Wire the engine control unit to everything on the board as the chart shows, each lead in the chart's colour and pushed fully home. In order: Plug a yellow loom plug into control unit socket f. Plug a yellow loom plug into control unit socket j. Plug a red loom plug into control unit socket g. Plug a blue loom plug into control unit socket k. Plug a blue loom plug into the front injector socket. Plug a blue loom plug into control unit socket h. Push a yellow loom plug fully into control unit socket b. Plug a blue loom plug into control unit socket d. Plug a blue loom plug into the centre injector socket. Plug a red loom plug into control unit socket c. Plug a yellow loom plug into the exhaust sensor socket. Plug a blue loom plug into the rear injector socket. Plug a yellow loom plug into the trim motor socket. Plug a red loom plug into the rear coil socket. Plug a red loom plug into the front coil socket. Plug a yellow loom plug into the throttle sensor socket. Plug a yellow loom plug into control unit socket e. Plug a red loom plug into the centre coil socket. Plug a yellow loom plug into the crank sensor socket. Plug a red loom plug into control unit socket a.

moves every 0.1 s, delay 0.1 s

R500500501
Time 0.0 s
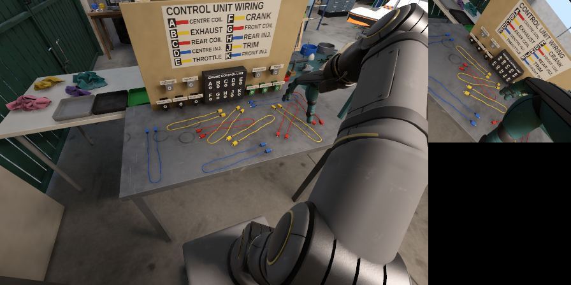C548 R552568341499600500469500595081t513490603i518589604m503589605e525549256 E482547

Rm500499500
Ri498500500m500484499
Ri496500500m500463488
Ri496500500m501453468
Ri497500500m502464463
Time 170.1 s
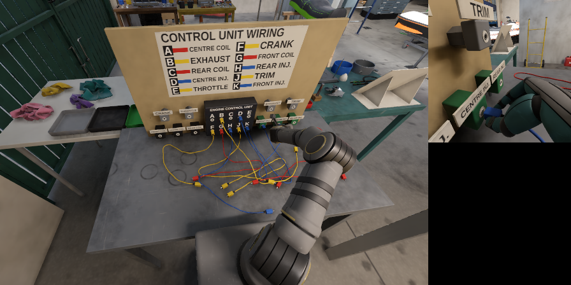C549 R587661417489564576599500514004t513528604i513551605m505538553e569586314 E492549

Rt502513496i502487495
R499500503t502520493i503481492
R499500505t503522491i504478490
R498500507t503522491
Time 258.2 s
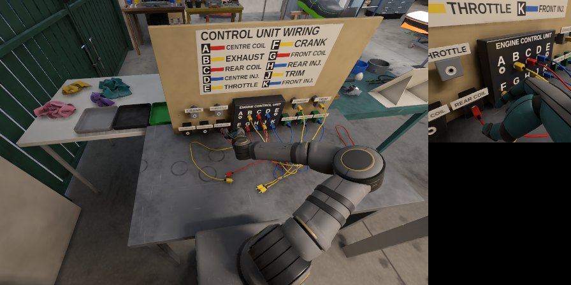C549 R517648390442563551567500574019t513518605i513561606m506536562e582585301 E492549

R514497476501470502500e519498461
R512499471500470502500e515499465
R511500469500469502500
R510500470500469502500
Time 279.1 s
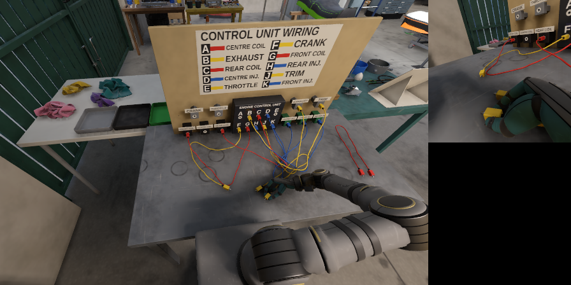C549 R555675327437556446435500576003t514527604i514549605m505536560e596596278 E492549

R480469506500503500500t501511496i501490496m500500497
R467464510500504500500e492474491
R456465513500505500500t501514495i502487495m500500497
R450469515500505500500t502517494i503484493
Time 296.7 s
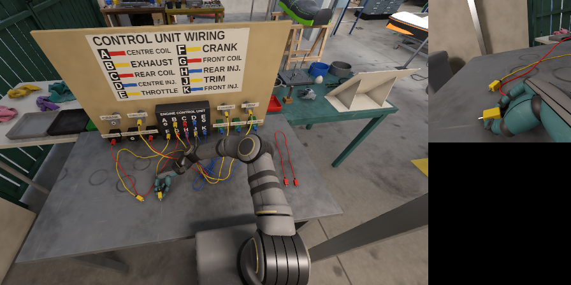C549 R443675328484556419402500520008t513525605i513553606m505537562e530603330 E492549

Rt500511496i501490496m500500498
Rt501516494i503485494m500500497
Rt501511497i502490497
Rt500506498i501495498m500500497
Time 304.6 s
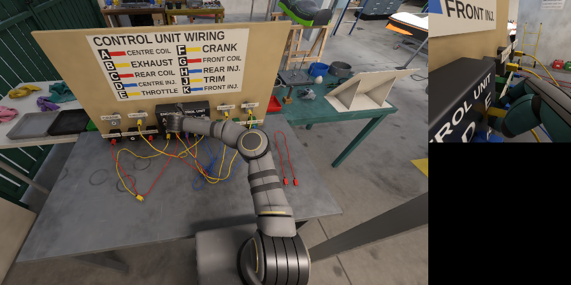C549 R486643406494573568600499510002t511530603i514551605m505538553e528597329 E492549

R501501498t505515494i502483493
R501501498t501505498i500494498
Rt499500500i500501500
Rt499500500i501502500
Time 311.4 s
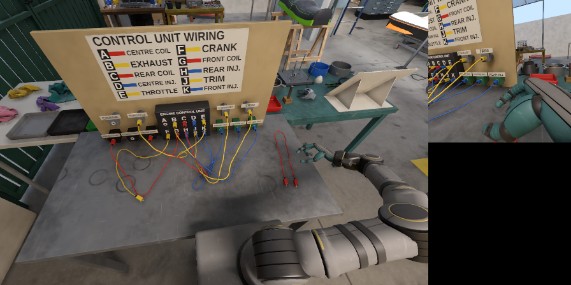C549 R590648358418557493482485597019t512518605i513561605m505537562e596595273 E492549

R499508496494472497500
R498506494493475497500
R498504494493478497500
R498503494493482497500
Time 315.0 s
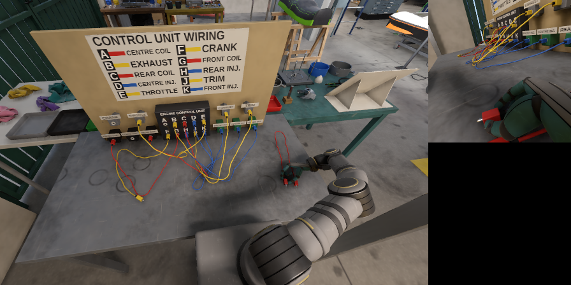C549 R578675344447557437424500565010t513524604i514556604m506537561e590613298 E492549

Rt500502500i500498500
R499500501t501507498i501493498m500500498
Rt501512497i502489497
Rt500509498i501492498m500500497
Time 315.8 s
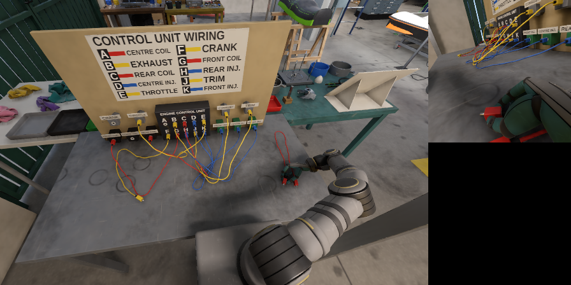C549 R578675344447557438424500565003t513529603i514551604m506537558e590613298 E492549

Rt500505499m500500497
Rt501506499i501494499
Rt500507498m500500498
R500500500i501492498m500501498
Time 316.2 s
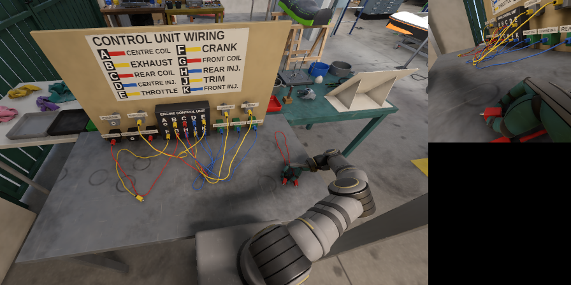C549 R578675344447557438424500565003t513529604i513552604m506537555e590613298 E492549

Rt500508497
Ri501491497
Rt501509497
Rt501510497i502490497
hold
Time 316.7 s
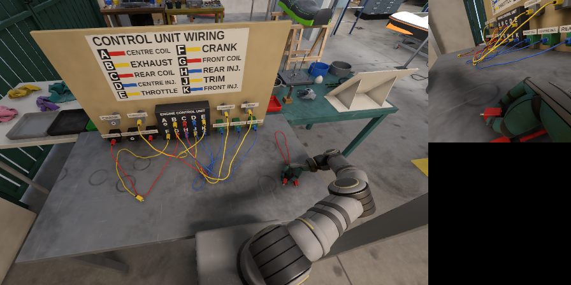C549 R578675344447557438424500565004t513529604i513552605m506538553e590613298 E492549

Ri502489497
R499498500t501511497
R498490498500501500500
R496480495500502500500t501512496i501488496
R491467490500503500500
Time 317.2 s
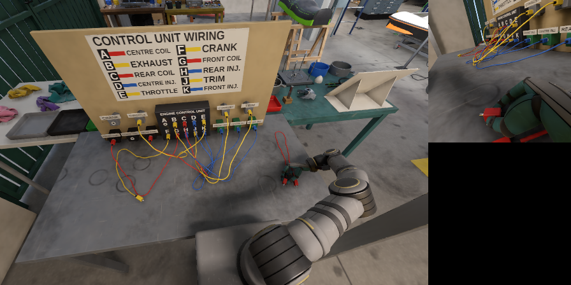C549 R578674344446557438424500565004t513529604i514552605m506538553e591611297 E492549

R485457486499503500500t501513496i502487495
R478453483499503500500t501515495i502485495
R471454481500503501500
R465458480500503501500
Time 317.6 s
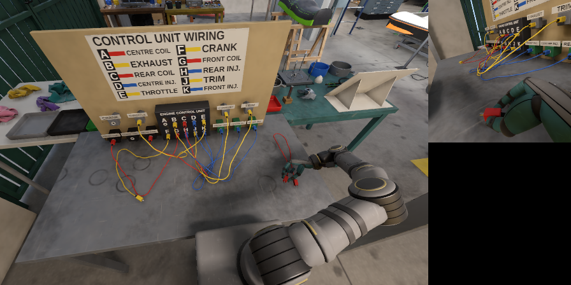C549 R572658339444557440427501568003t513529604i513551605m506538553e592592286 E492549

R461461479i503485494
R456467480
R452473481500501501500
R448480484500502501500
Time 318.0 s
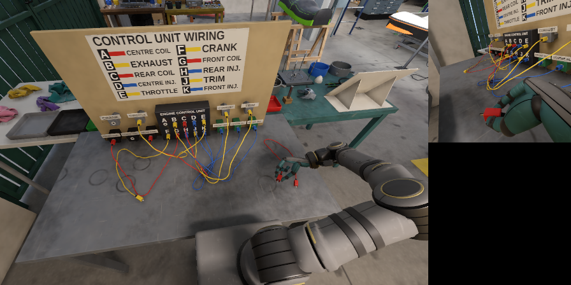C549 R560646332443557441429501570003t513529604i514551605m506538553e589579279 E492549

R446485485
R448490487
R453493490499501500500
R463495493
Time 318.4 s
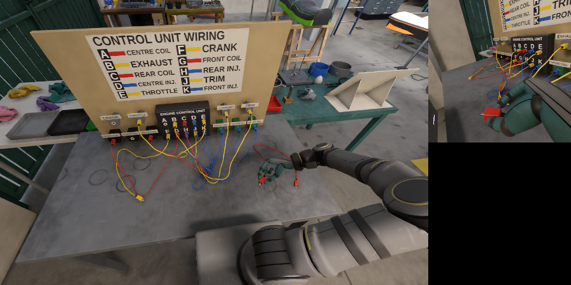C549 R541640326442557442430500571003t513529604i514551605m506538553e582568273 E492549

R473496495e495494495
R485498497e499498496
hold
hold
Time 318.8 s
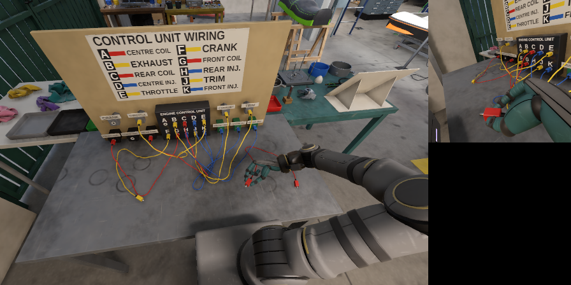C549 R529638323441557442430501572003t513529604i514551605m506538553e579565272 E492549

R500499501
hold
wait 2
Rt503515495
hold
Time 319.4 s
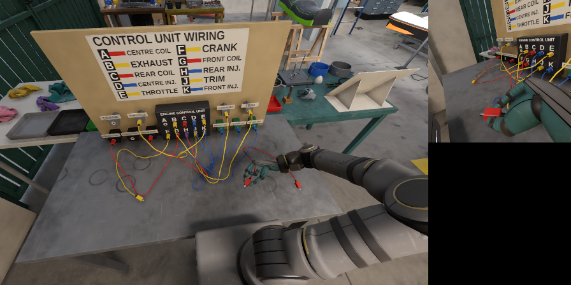C549 R529638323441557442430501572003t513529604i514551605m506538553e579565272 E492549

hold
B500504500
B500513500
B500525500
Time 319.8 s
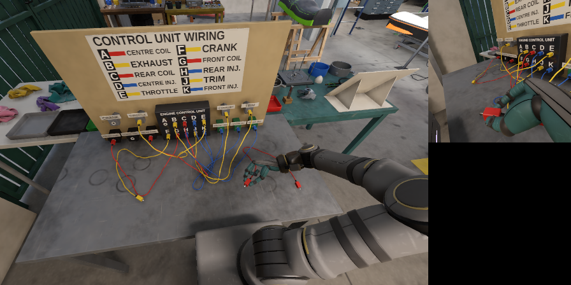C549 R529638323441557442430501572003t514528604i514551605m506538553e577565271 E492549

B500535500
B500544500
B501552500
B501559500
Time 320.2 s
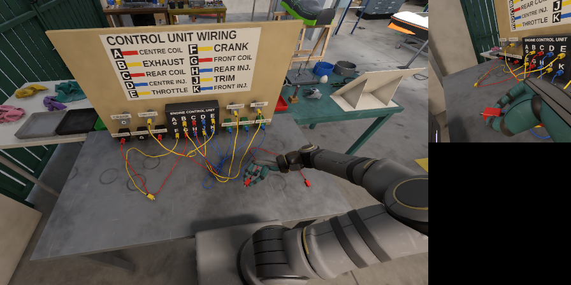C549 R529638323441557442430501572003t514528604i514551605m506538553e576565271 E492549

B501564500
B500568500
B500570499
B500570499
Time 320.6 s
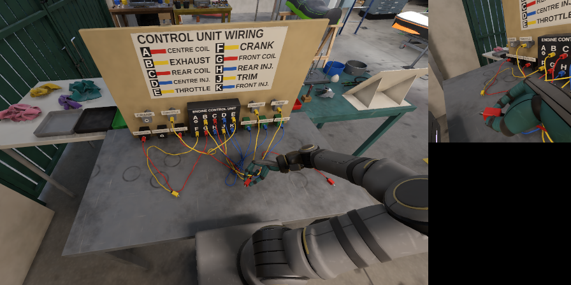C549 R529638323441557442430501572003t514528604i514551605m506538553e579565271 E492549

B501569500
B501565500
B501560500
B500554500
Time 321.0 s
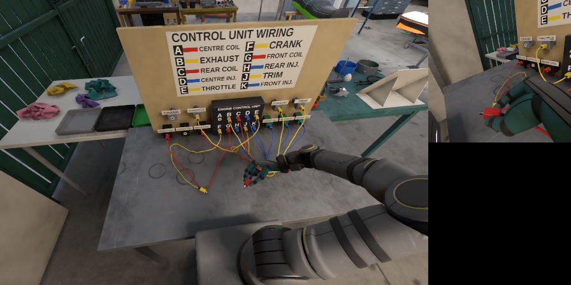C549 R530638323441557442430501572003t514528604i514551605m506538553e577565271 E492549

B500546500
B500537500
B500527500
B500516500
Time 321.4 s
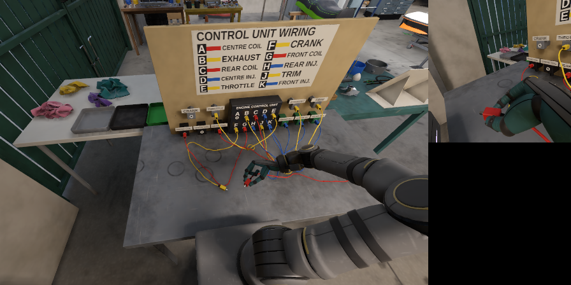C549 R530638323441557442430501572003t514528604i514551605m506538553e580565272 E492549

hold
hold
hold
hold
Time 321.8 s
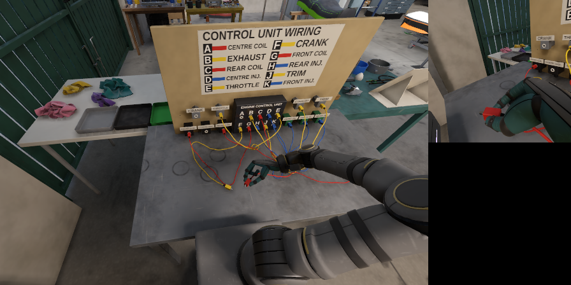C549 R529638323441557442430501572003t514528604i514551605m506538553e579565272 E492549

hold
hold
hold
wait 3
R489500501500499500500
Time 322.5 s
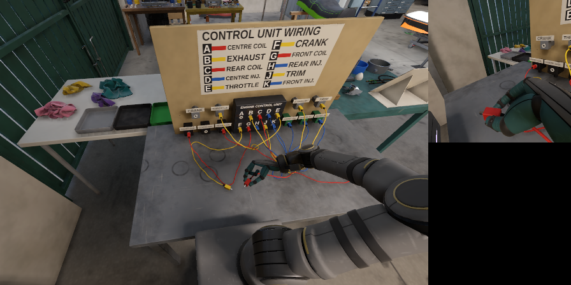C549 R529638323441557442430501572003t514528604i514551605m506538553e579565272 E492549

R476501502500497500500
R459502504500495500500
R448502506500495500500
R440503507500495500500
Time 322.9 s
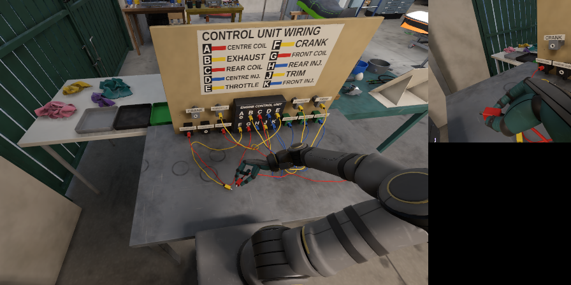C549 R519639324444557440427501569003t514528604i514551605m506538553e579565275 E492549

R438503509
R438504511
R440505513500502500500
R441506515500505500500
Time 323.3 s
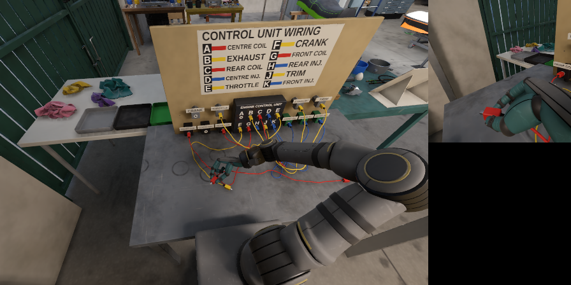C549 R497640327446557437424501566003t514528604i514551605m506538553e577568286 E492549

R443507519501509500500
R449508524501515500500
R457507529501521500500
R472505531500524500500
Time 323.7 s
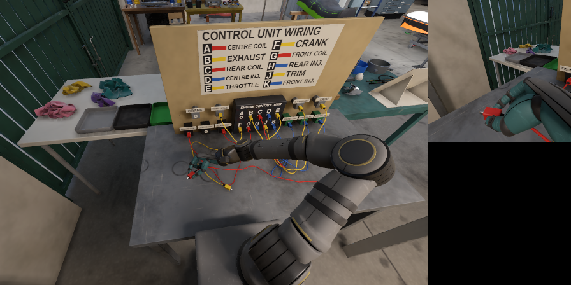C549 R477643335439557444433501574003t514528604i514551605m506538553e573573299 E492549

R485504532500526500500
R496503531501527500500
R500503530501527500500
R501502529501527500500
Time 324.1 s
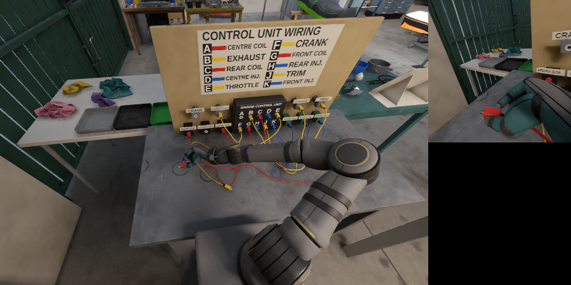C549 R470644346425557466459501591003t514528604i514551605m506538553e576581304 E492549

R501502530500527500500
R503502528500527500500
R505502526501527500500
R508503524501527500500
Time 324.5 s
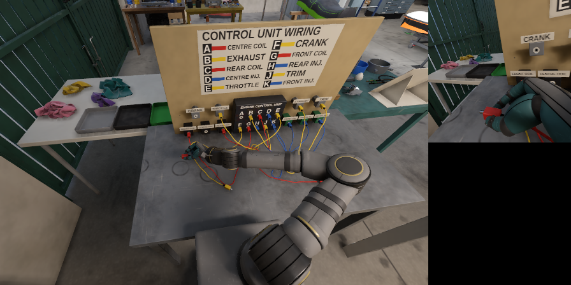C549 R470646357418557492491501600003t514528604i514551605m506538553e583598307 E492549

R510504522501526500500
R512505520500526500500e493529510
R513505518501527500500t500516494
R514505517501527500500
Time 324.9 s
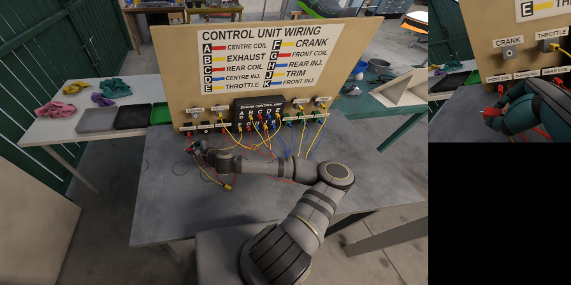C549 R474647366420557519523501597003t514528604i514551605m506538553e582610310 E492549

R515504516501527500500
R515505516500526500500e481512515
R515506516500527500500e480512516
R514506516500527500500e476513517
